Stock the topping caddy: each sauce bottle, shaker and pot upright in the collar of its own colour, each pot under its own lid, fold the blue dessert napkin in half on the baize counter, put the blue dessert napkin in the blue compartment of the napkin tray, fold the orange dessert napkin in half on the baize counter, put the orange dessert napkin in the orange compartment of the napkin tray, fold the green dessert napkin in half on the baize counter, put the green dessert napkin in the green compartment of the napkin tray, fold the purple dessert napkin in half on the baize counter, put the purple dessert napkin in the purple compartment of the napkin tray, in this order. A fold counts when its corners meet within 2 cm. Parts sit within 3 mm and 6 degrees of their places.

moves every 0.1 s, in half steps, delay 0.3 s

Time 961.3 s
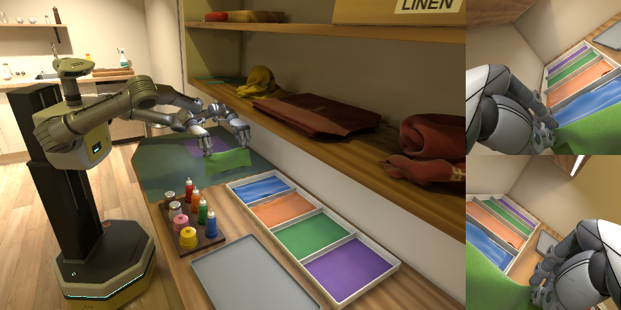C527 R472640520523591466551459425000t518545633i525559635m507558634r489547560e415561489 L515640544524591467445541573000t518453633i527440636m506448633r489453561e419637617

Rt501514494 Lt501487495
Rt501514494 Lt501487495
Rt501514494 Lt501487495
Rt501514495 Lt501487495
Rt501514495 Lt501487495
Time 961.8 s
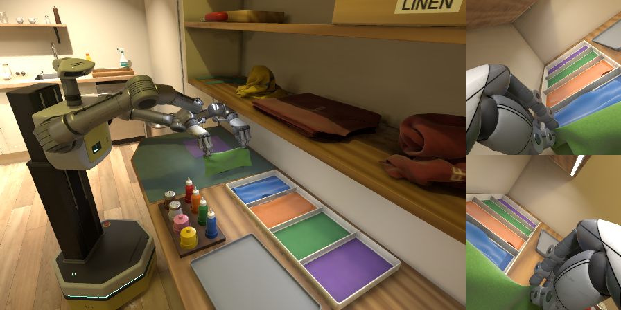C527 R472640520523591466551459425000t518545633i525559635m507558634r489547560e415561489 L515640544524591467445541573000t518453633i527440636m506448633r489453561e419637617

Rt501514495 Lt501487495
Rt501514495 Lt501487495
Rt501514494 Lt501487495m500504499
Rt501514494 Lt501487495
Rt501514494 Lt501487494
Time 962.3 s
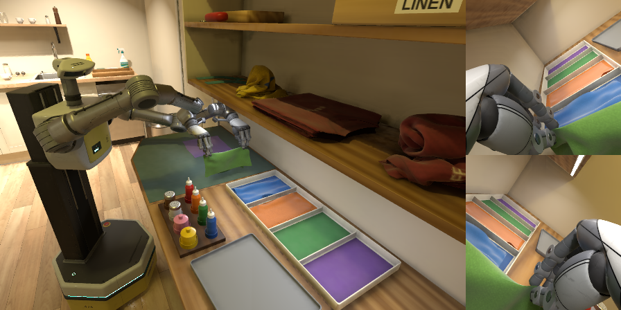C527 R472640520523591466551459425000t518545633i525559635m507558634r489547560e415561489 L515640544524591467445541573000t518453633i527440636m506448633r489453561e419637617

Rt501514495 Lt501487495i497512496m500504498
Rt501514495 Lt501487495
Rt501514495 Lt501487495
Rt501514495 Lt501486495
Rt501514494 Lt501486494i496511496
Rt501514494 Lt501486494
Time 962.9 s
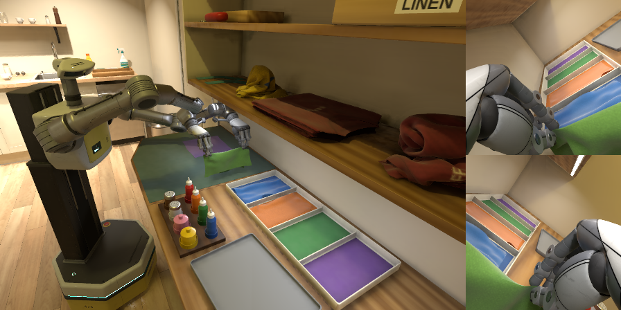C527 R472640520523591466551459425000t518545633i525559635m507558634r489547560e415561489 L515640544524591467445541573000t518453633i527441636m507448633r489453561e419637617

Rt501514494 Lt501486494
Rt501514495 Lt501486495i497512496
Rt501514495 Lt501486495
Rt501514495 Lt501486495
Rt501514495 Lt501485494m499504498
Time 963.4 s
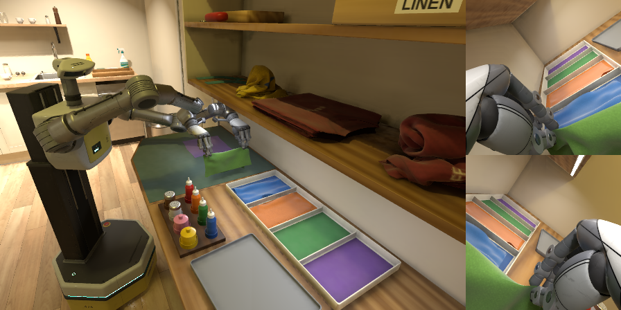C527 R472640520523591466551459425000t518545633i525559635m507558634r489547560e415561489 L515640544524591467445541573000t518453633i527440636m507448633r489453561e419637617

Rt501514494 Lt501485494
Rt501514494 Lt501485494
Rt501514494 Lt501485494m500504498
Rt501514495 Lt501485494
Rt501514495 Lt501485494
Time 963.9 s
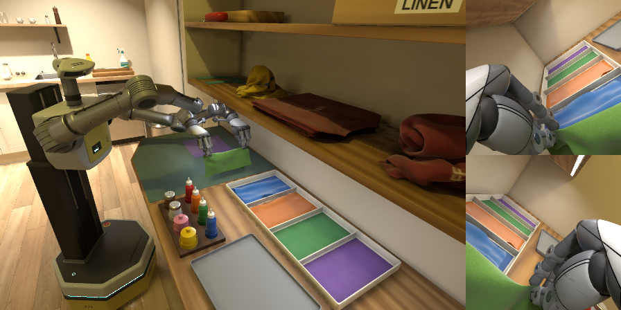C527 R472640520523591466551459425000t518545633i525559635m507558634r489547560e415561489 L515640544524591467445541573000t518454634i527441637m506449633r489453561e419637617

Rt501514495 Lt501485494
Rt501514495 Lt501485494
Rt501514494 Lt501485494
Rt501514494 Lt501485494
Rt501514494 Lt501485494
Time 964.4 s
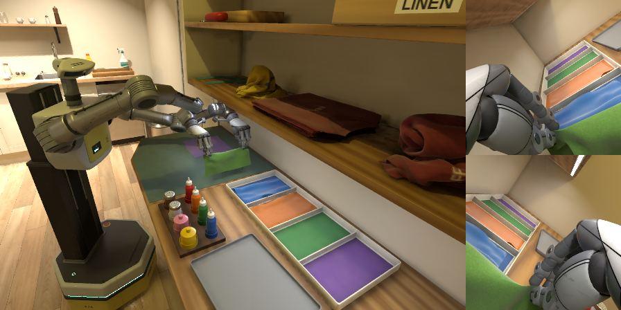C527 R472640520523591466551459425000t518545633i525559635m507558634r489547560e415561489 L515640544524591467445541573000t518453634i527441637m506449633r489453561e419637617

Rt501514495 Lt501485494
Rt501514495 Lt501485494
Rt501514495 Lt501485494
Rt501514495 Lt501485494
Rt501514494 Lt501485494
